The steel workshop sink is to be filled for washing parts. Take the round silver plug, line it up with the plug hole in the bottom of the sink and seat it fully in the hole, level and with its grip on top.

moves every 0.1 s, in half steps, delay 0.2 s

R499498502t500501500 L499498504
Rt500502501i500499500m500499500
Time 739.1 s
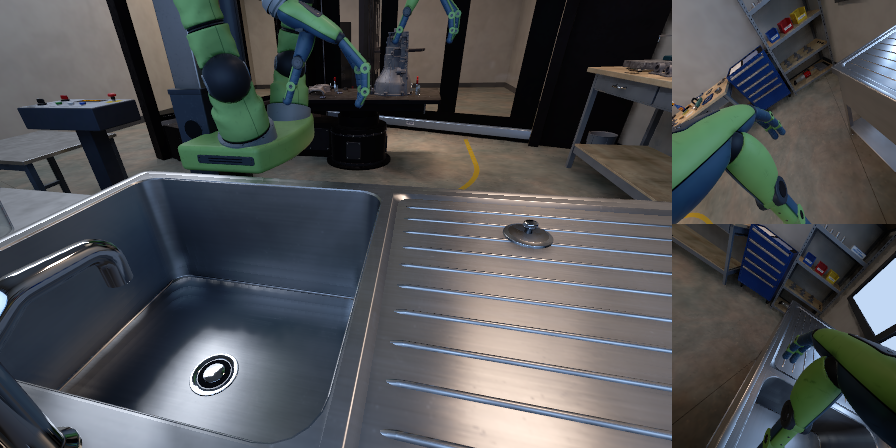C531 R494526404500600500597500475118t515473641i523610644m506610644e412424468 L558504488500600500403500525118t515527641i523390644m506390644e486428577

R503498499t500510504i500492501m500494500
R510498495500502500500t500503501i500495500m500495500 L497498501
R518498489t500507502i500499500m500499500
R528500484500504500500t500500499i500500499m500498500
R534502477500506500500t500503501i500497500
R543504469500508500500t500510503i499491501m500494500
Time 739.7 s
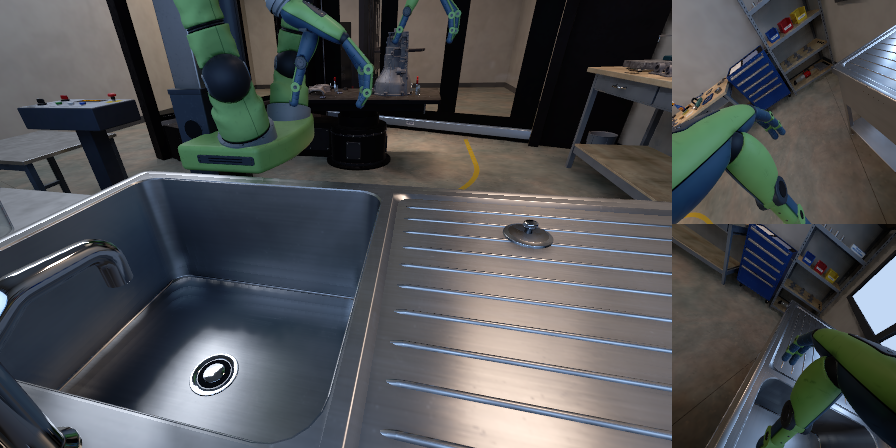C531 R496526402500600500597501474110t515481644i523606644m506606644e414424465 L558503488500600500403500525118t515527641i523390644m506390644e486428577

R551502464498508499500t500502500i500496500m500496500
R561504460498510499500t500501499i500496500m500495500
R566506456498510499500m500496500
R574508452499512497500t500501499i500496500m500495500
R579510447499512497500t500501502m500496500
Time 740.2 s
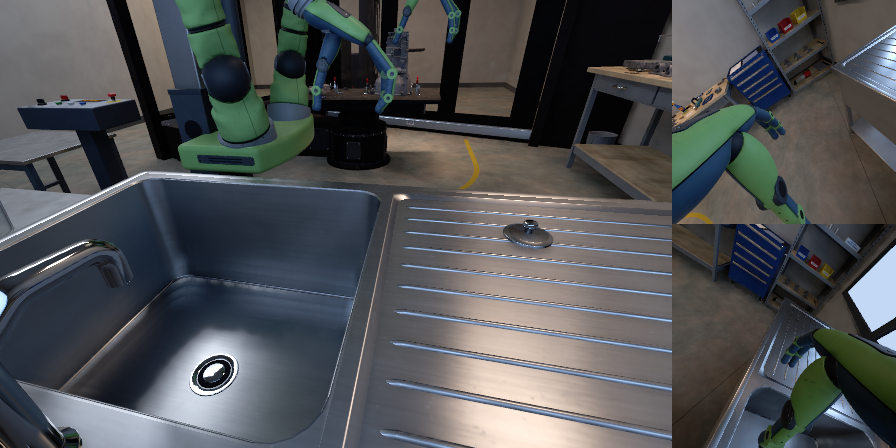C531 R507528394499600500595501468099t515484644i523598644m506599644e421426455 L558504488500600500403500525118t515527641i523390644m506390644e486428577

R584512445499512497500t500503500i500496500m500495500
R589514442498514499500t500502501i500496500m500496500
R592516441498514499500t500506498i500496500m500495500
R594518441498514499500i500496500
R596520440499514497500i500496500m500496500
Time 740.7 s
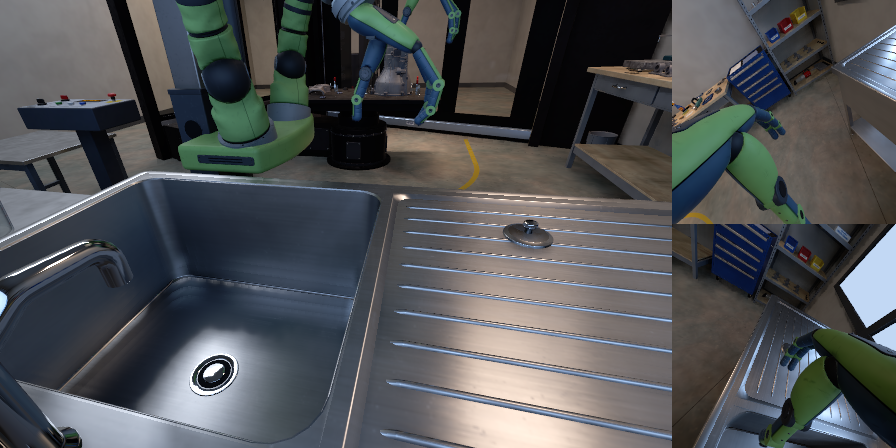C531 R525531382499600500591501460089t515488645i523592644m506592644e429432436 L558504488500600500403500525118t515527641i523390644m506390644e486428577

R596522440499516497500i500496500m500497500
R594524439498516499500t500504499i500495500m500495500
R590526440498514499500t500504501
R587528441498514499500t500505501i500495500m500495500
R583532442498514499500
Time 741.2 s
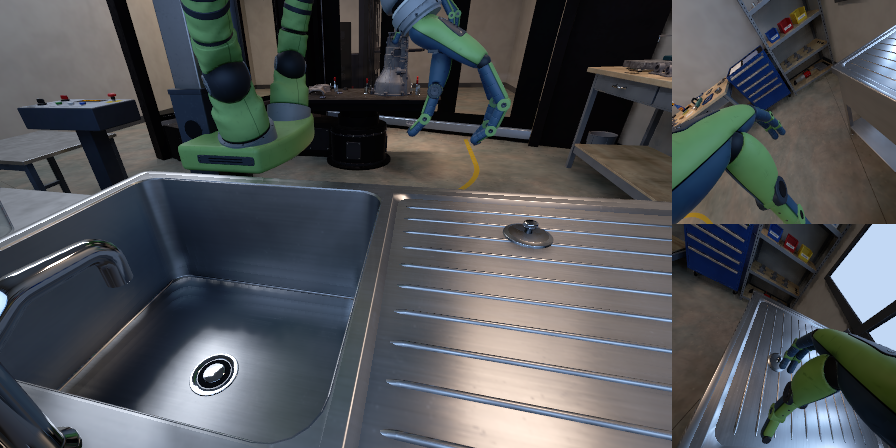C531 R545536369499600501587501450079t515492643i523585644m506585644e444443421 L558504488500600500403500525118t515527641i523390644m506390644e485428577

R577534447498514499500t500504501i500496500m500495500
R571540453498512499500t500505501i500497500
R563542459498510499500i500495500m500495500
R557544465499510497500t500504501
R547542471499510497500t500504501i500495500m500496500e553552479
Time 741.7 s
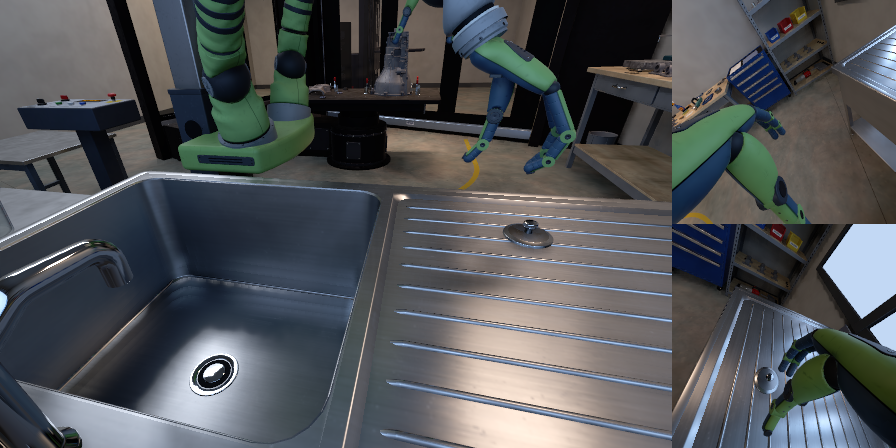C531 R561544358499600501582501443065t515499645i523579644m506579644e460455413 L558504488500600500403500525118t515527641i523390644m506390644e485428577

R539540475498508499500t500505501m500497500
R529538480498508499500t499509501i500495500m500495500
R524534484t500506501i500494499m500497499
R516526490498504499500t500500499i500497500m500498500 L499498504
R510518495t500502500i500498500m500497500
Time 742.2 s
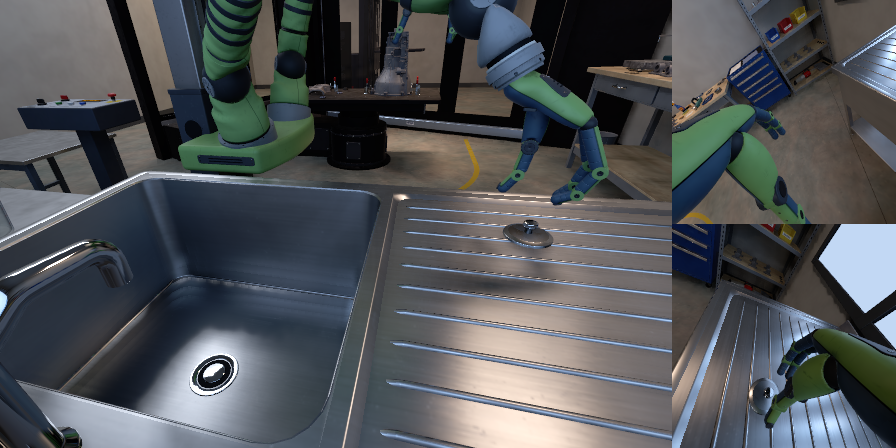C531 R570553352499600500578501438050t515508646i523572644m506573644e470465410 L558504488500600500403500525118t515527641i523390644m506390644e485428577

R505508497t500503500
R502502501t500505500
Rt500506501i500495499m500498500
Rt500514502i499490498m500495499
Rt499500500i500501500m501500500
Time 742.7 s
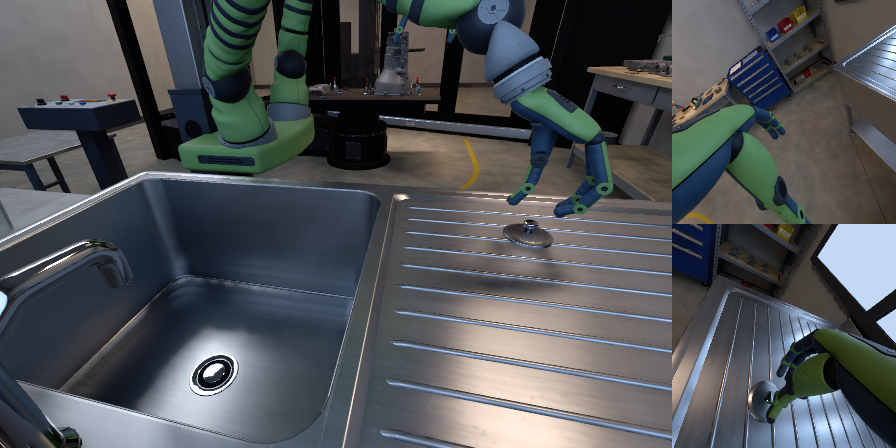C531 R571556351500600500578500437042t515512646i523569644m506569644e472467409 L558503488500600500403500525118t515527641i523390644m506390644e485428577

Rt500496499m500502500
Ri501506501
hold
R499496504
R496494505
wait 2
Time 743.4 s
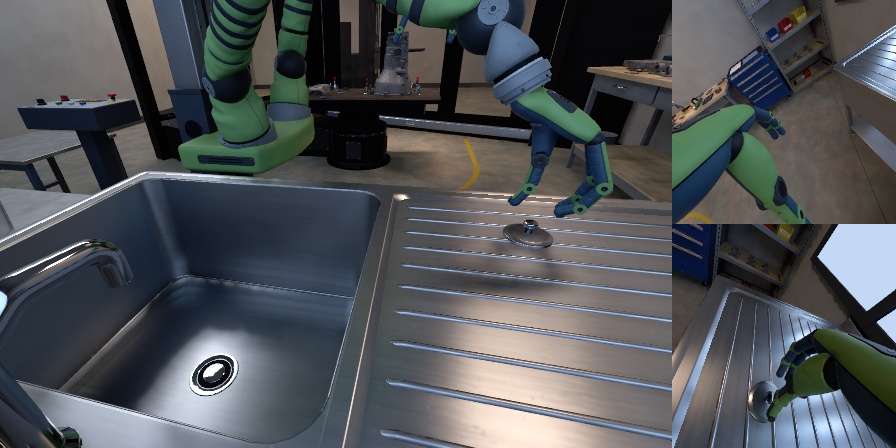C531 R571556351500600500578500437043t515512646i523569644m506570643e472466409 L558504488500600500403500525118t515527641i523390644m506390644e485428577

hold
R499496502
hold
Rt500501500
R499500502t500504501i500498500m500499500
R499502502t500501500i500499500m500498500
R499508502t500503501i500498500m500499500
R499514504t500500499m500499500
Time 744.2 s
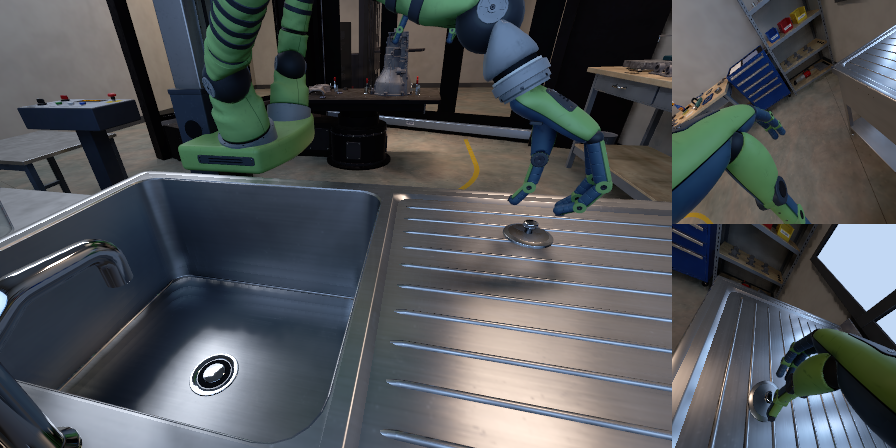C531 R571555351500600500578500437040t515514647i523568644m506569643e472466409 L558504488500600500403500525118t515527641i523390644m506390644e485428577

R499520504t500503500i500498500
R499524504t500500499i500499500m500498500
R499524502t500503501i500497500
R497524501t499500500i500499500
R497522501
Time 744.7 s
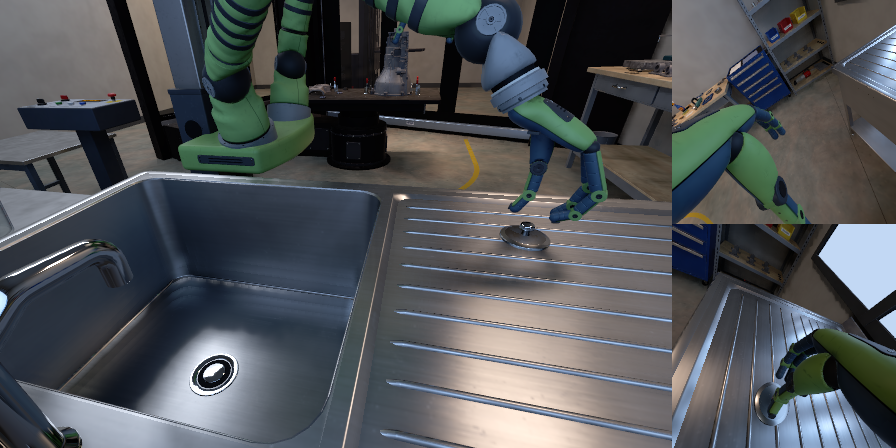C531 R571559351500600500578500437036t515516647i523566644m506567643e473468409 L558504488500600500403500525118t515527641i523390644m506390644e485428577

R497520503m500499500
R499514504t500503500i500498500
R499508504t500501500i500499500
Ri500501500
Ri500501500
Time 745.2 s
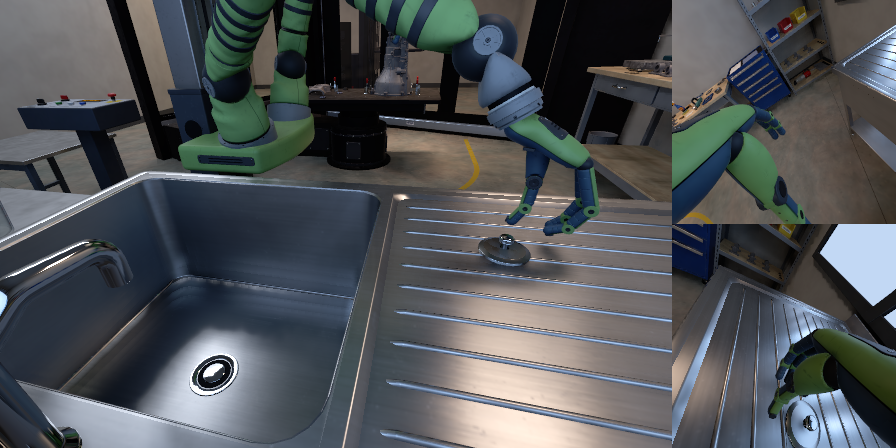C531 R571564352500600500578500437033t515517647i523564644m506566643e474469409 L558504488500600500403500525118t515527641i523390644m506390644e485428577

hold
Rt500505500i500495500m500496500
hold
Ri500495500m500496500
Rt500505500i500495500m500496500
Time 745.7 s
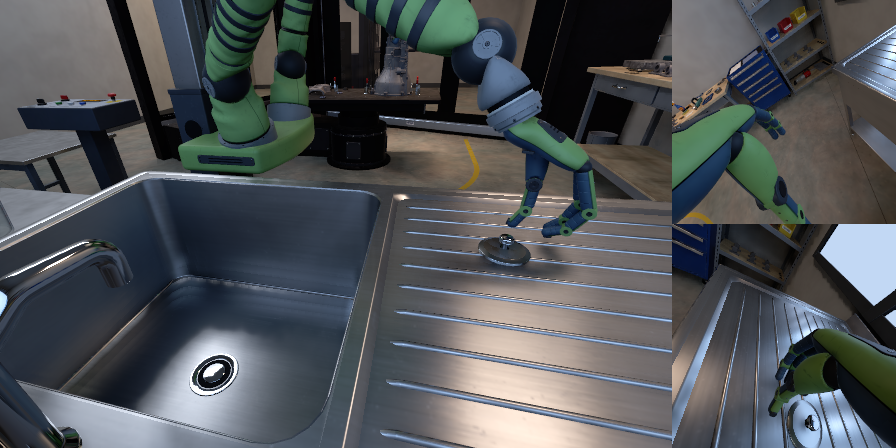C531 R571565352500600500578500437027t515521647i523561644m506563643e474469409 L558504488500600500403500525118t515527641i523390644m506390644e485428577

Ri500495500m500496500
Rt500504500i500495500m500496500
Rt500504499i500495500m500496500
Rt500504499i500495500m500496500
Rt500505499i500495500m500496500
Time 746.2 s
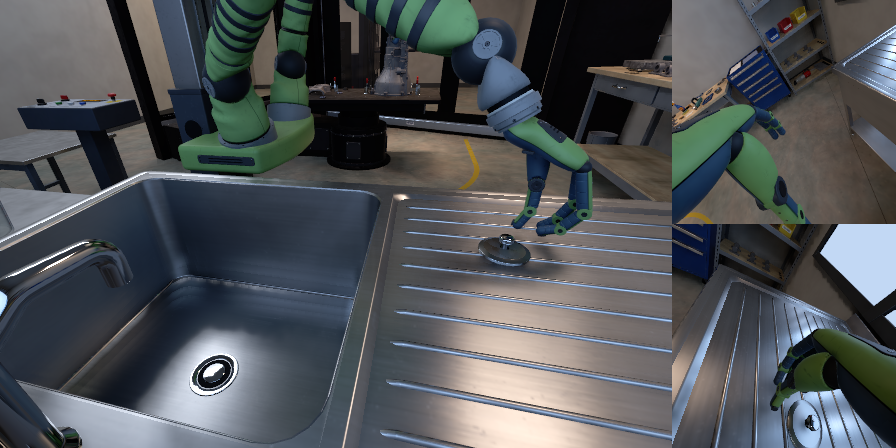C531 R571565352500600500578500437014t515526646i523554644m506557643e474469409 L558504488500600500403500525118t515527641i523390644m506390644e485428577

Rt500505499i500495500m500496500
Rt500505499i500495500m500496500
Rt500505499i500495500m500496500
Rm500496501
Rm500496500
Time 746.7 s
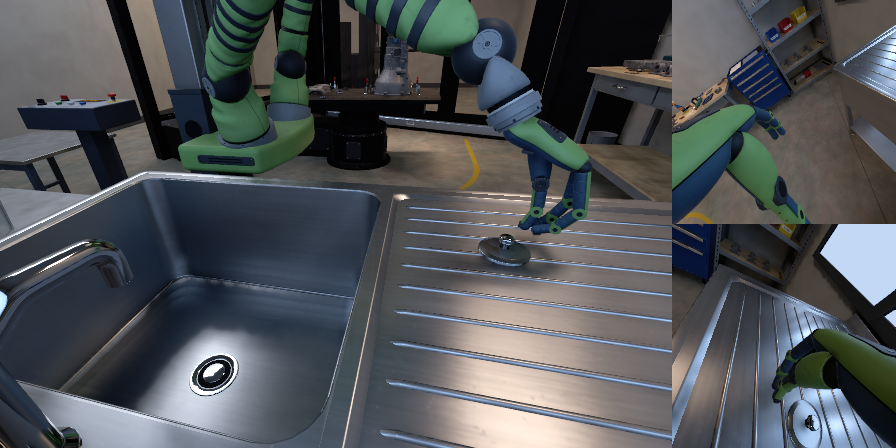C531 R571565352500600500578500437000t515536645i524547644m506550643e474469409 L558504488500600500403500525118t515527641i523390644m506390644e485428577

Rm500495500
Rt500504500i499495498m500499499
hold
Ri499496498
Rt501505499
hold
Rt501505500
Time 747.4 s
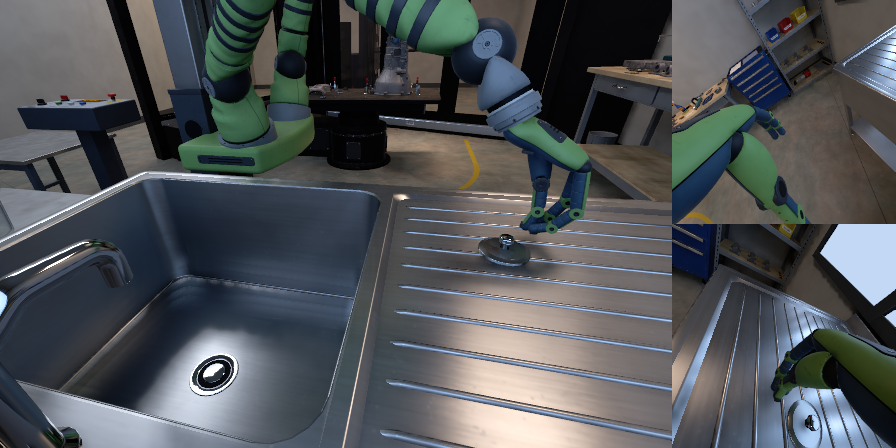C531 R571565352500600500578500437000t515537645i524546644m506548644e474469409 L558504488500600500403500525118t515527641i523390644m506390644e485428577

Rt500501500i499498499m501500500
R497494501t500499500i499500499
R496490501t500492501i501507500m500505500
R494486500t500497500i499502499m500501500
R492482500502502501500t500492501i499506500m500505500
R489478496t500497500i499502500m500502500
R485476493t500492500i500507500m500507500
R482476490t500497500i500502500m500502500
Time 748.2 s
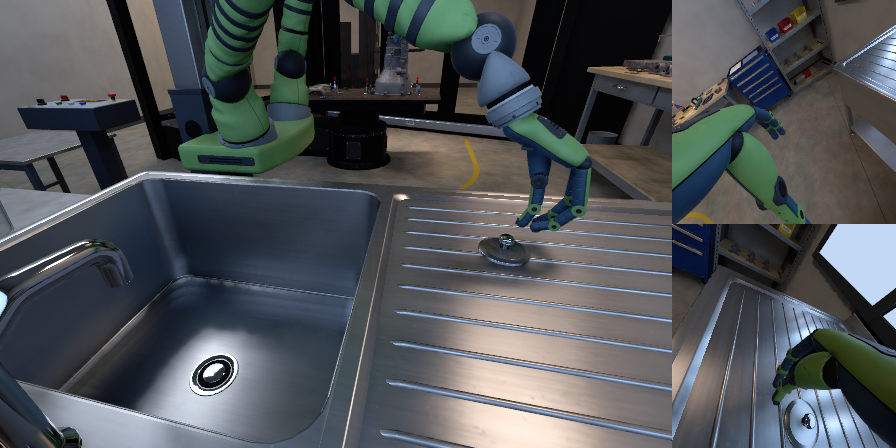C531 R570562351499600501577501437008t515530646i523552644m506553644e473468409 L558504488500600500403500525118t515527641i523390644m506390644e485428577

R479478487t500492500i500507500m500507500
R475480486501500503500t500497500i500502500m500502500
R473484485t500492500i500507500m500507500
R471486485t500492500i500507500m500506500
R468490482m500506500
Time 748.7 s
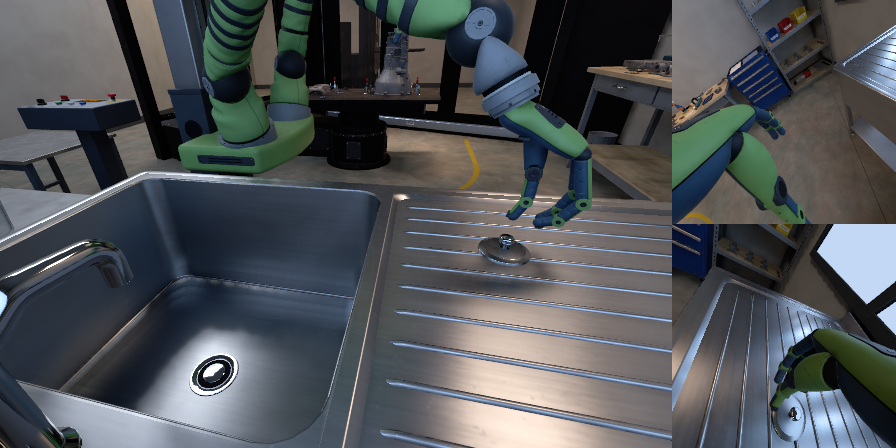C531 R566559348498600501577502436020t515524646i523559644m506559644e469467408 L558504488500600500403500525118t515527641i523390644m506390644e485428577

R469496480
R472504483501498503500
R474510483
R477516487
R480518490502500501500
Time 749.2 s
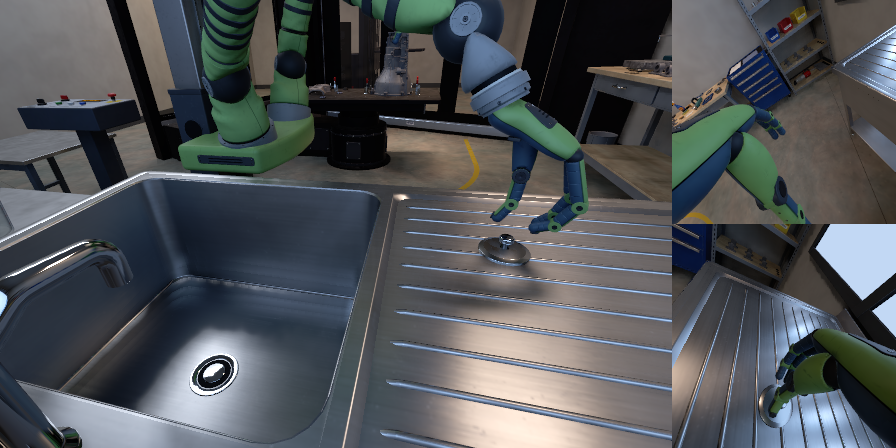C531 R560559344497600502578503437033t515517647i523565644m506565644e465467406 L558503488500600500403500525118t515527641i523390644m506390644e485428577

R485520493
R490520497
R494518498
R496514499
R497510501499500502500
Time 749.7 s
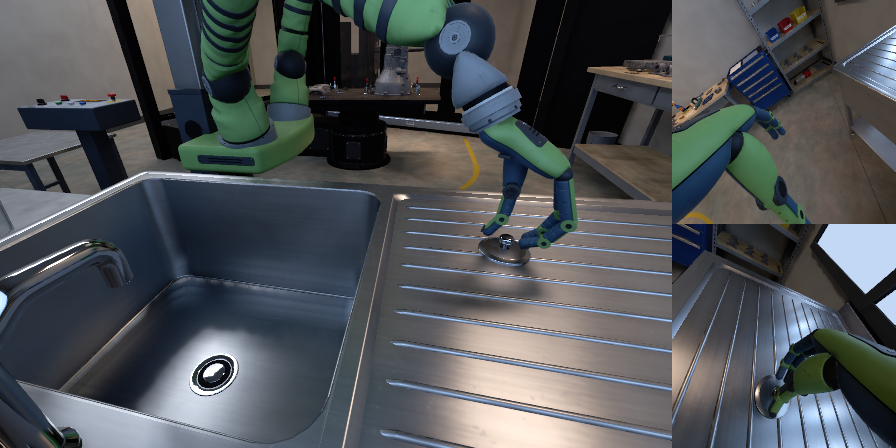C531 R557563342497600503578504437033t515517647i523565644m506565644e464469404 L558504488500600500403500525118t515527641i523390644m506390644e485428577

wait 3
R497498501
hold
hold
Rt500502500i500499500m500499500
R499498504t500505500i500497499
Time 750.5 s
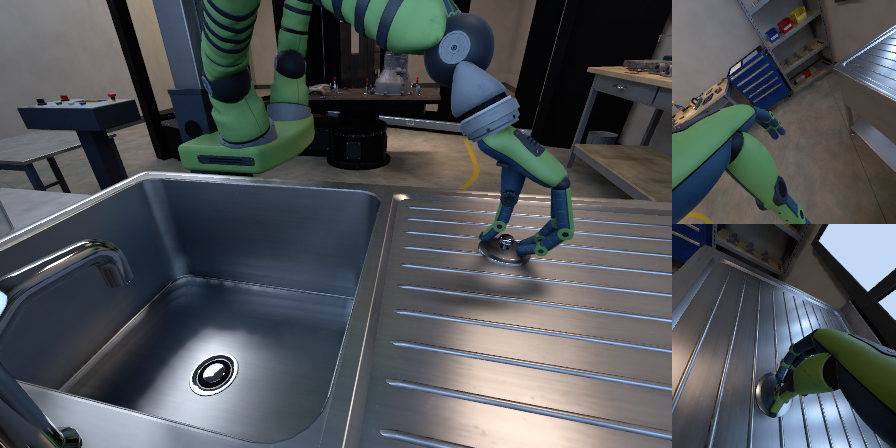C531 R557565342496600503577505437033t515517647i523565644m506565644e465470404 L558504488500600500403500525118t515527641i523390644m506390644e485428577

Ri500495500m500495500
Rt500505500
R497498501t501500500i500496501m500495500
Rt500499500i500495500m500495500
Rt500503500i500499499m500500499
Rt500507500i500499498
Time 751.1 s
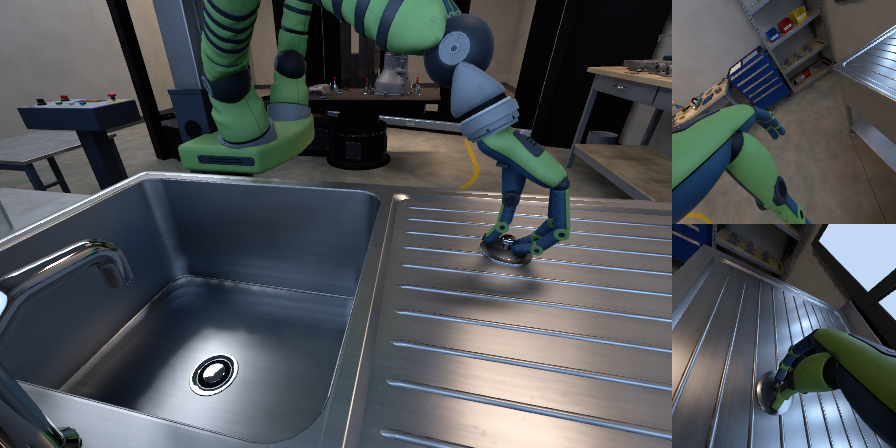C531 R557565342496600503578505437023t515522647i523560644m506560644e465470403 L558504488500600500403500525118t515527641i523390644m506390644e485428577

Ri499500499
Ri499497499m500499500
Rm500497500
Rt500503500
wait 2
R499496504
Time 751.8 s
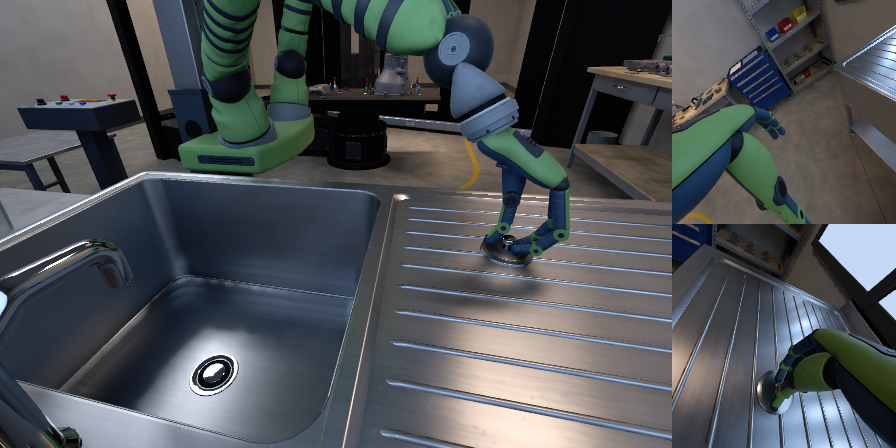C531 R557565342496600503578505437021t515524646i523560643m506560644e465470403 L558504488500600500403500525118t515527641i523390644m506390644e485428577

R499492504
R499488504
R499482504
R499478504
R497474503
R497472501
R496472501
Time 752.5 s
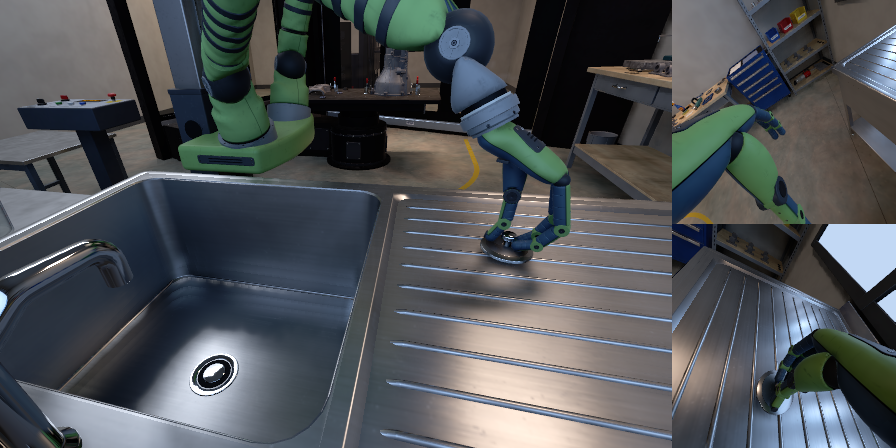C531 R557563342496600503577505437021t515524646i523560643m506560644e465469404 L558504488500600500403500525118t515527641i523390644m506390644e485428577

R496474501
R495478503
R495482503
R495486503
hold
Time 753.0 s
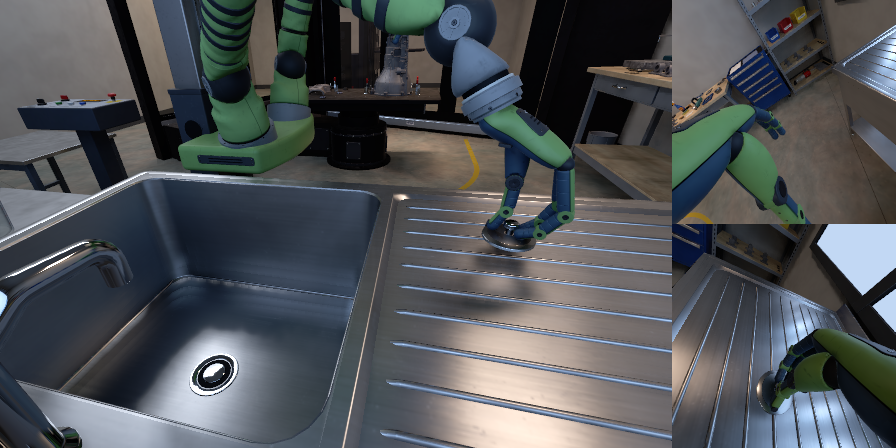C531 R556558342496600503577505437021t515524646i523560643m506560644e463467405 L558503488500600500403500525118t515527641i523390644m506390644e485428577

hold
hold
R499496504
Re495506494
hold
hold
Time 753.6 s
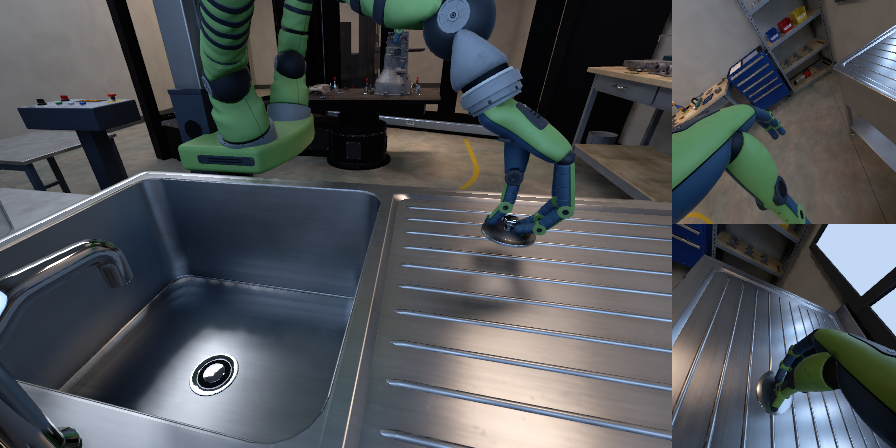C531 R556557342496600503578505437021t515524646i523560643m506560644e463466405 L558504488500600500403500525118t515527641i523390644m506390644e485428577

hold
hold
R495496503
R493494502
R487492502500502500500
R482492503
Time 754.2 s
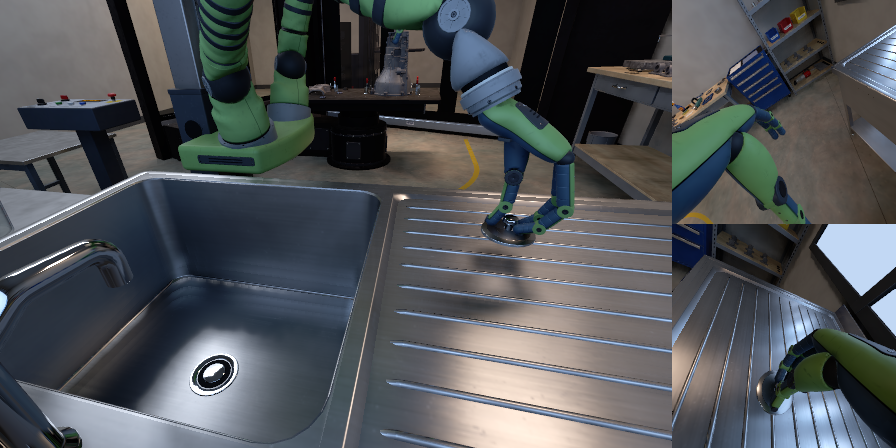C531 R556557342496600503577505437021t515524646i523560643m506560644e462467404 L558504488500600500403500525118t515527641i523390644m506390644e485428577

R476490503
R472488504500502500500
R465488504
R459488504500504500500
R451486504
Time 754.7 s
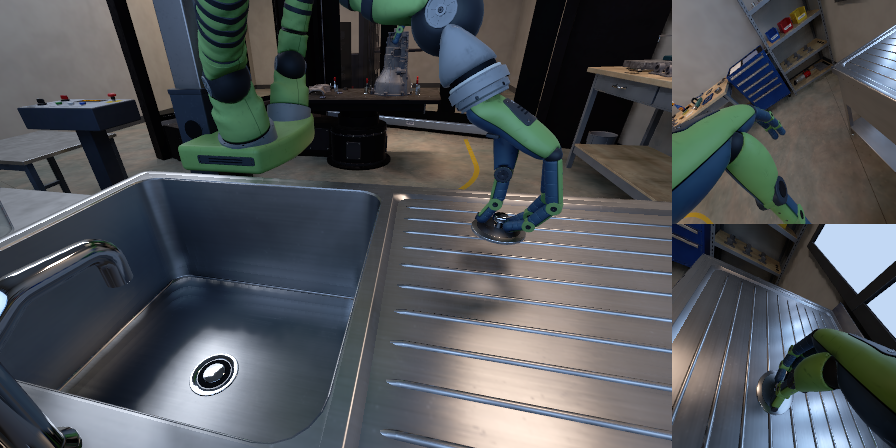C531 R551556342496600503577505436021t515524646i523560643m506560644e459463405 L558504488500600500403500525118t515527641i523390644m506390644e485428577

R444486504500504500500
R438482504500504500500
R436482505502504501500
R429480505502506501500
R425480506
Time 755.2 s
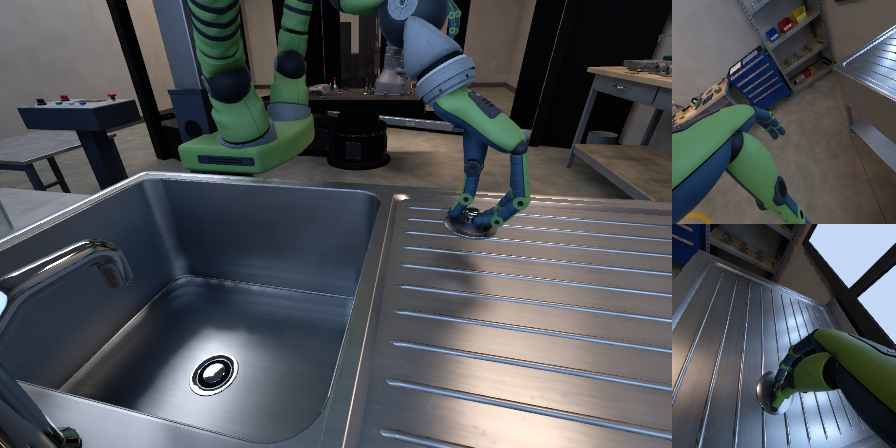C531 R540554343496600503575505434021t515524646i523560643m506560644e451457408 L558503488500600500403500525118t515527641i523390644m506390644e485428577

R419480506500506500500
R414480507500506500500
R408482507500506500500
R404482506500508500500
R400482506502508501500
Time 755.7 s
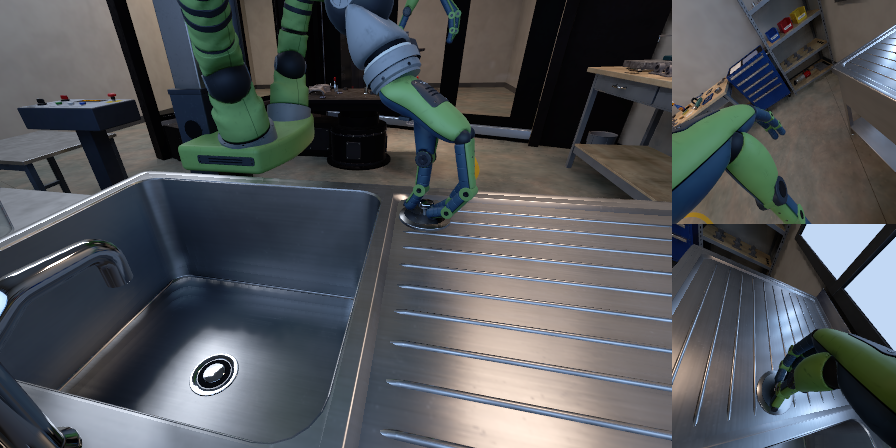C531 R523550343497600503572505431021t515524646i523560643m506560644e441449413 L558503488500600500403500525118t515527641i523390644m506390644e485428577

R397482508502508501500
R393484507502506501500
R389488507499508502500
R386492509500508500500
R383496512502508501500
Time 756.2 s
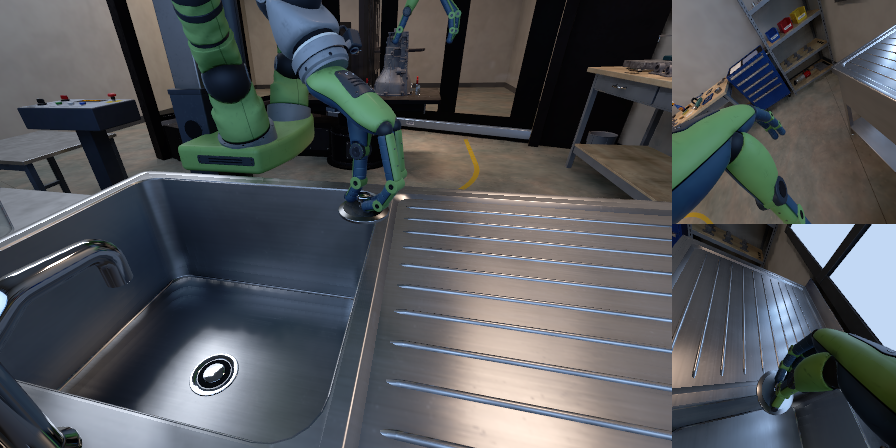C531 R502547344497600504568505427021t515524646i523560643m506560644e430442421 L558503488500600500403500525118t515527641i523390644m506390644e486428577

R381500511502508501500
R382506509501508503500
R382512509499508502500
R382518507500508500500
R385526506500508500500
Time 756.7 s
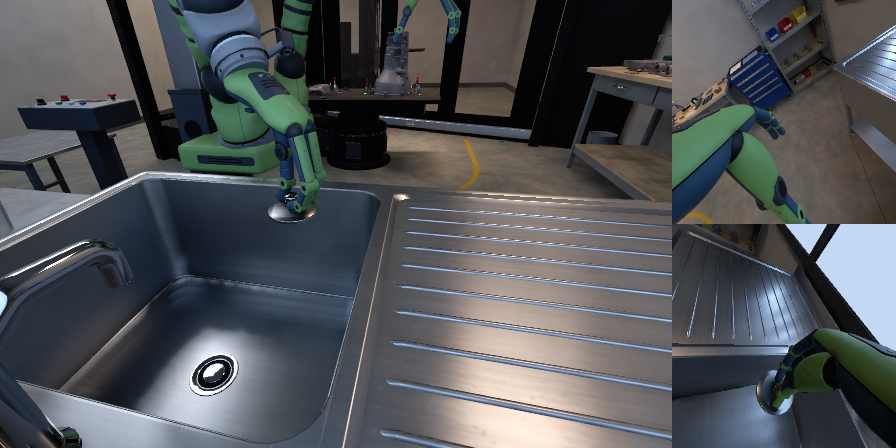C531 R478548346496600505564506423021t515524646i523560643m506560644e423437429 L558503488500600500403500525118t515527641i523390644m506390644e486428577

R389536505502508501500e470500503
R395550507502508501500
R399562508502510501500
R405574508500510500500i500497500
R416582507499508502500
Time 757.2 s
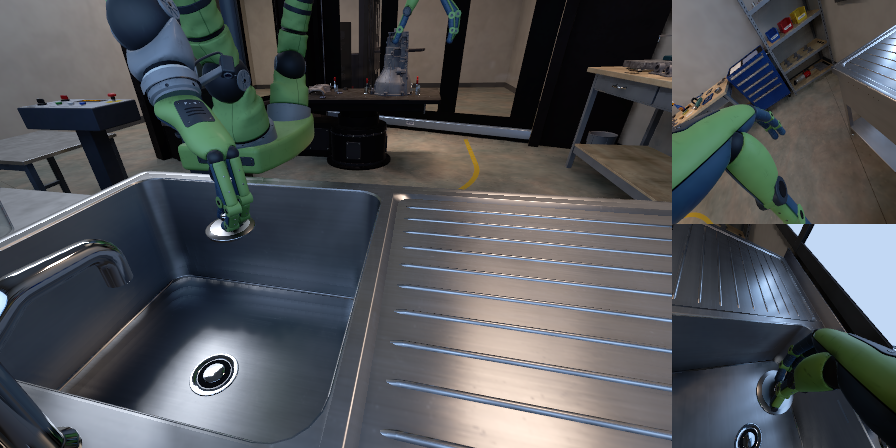C531 R456557347497600506559507420021t515524646i523560643m506560644e417437430 L558503488500600500403500525118t515527641i523390644m506390644e486428577

R431590508499508502500
R443594507500508500500
R456598507500508500500
R463598505500508500500
R470598503499506502500
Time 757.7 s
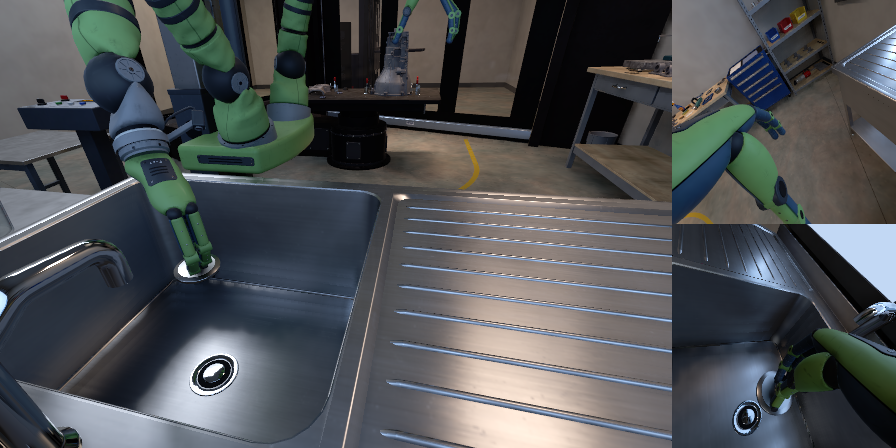C531 R442576348497600506554507416021t515524646i523560644m507560644e403446421 L558504488500600500403500525118t515527641i523390644m506390644e486428577

R476596503500506500500
R482592503500506500500
R489588503500506500500
R492584504500506500500
R493580502499506502500
